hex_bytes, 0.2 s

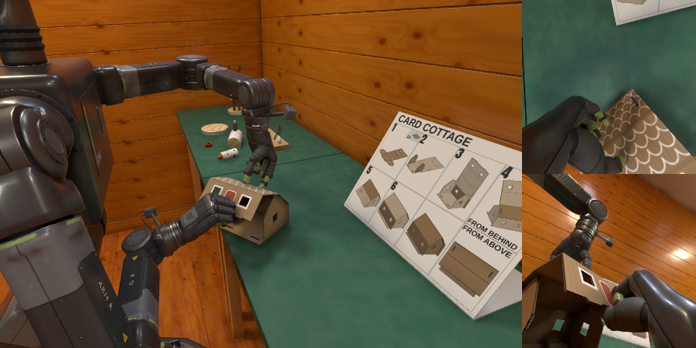R -73 405 633, 81 37 46, 43 -90 -2, 0, tips 34 59 109, 21 43 61, 6 40 64, -10 38 59, -22 37 55. L -32 376 718, -40 78 -48, -51 -63 -59, 32, tips 15 -15 124, 15 -80 125, 6 -44 74, -10 -40 66, -21 -39 60. Base. Camera 503, -2 44 90, 100 4 0

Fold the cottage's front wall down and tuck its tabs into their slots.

8048008057F780D802FFF8067D4834800800800800800800800800800800800800800800800800800800AF5800800800800800800800800800800800800800800800800800800
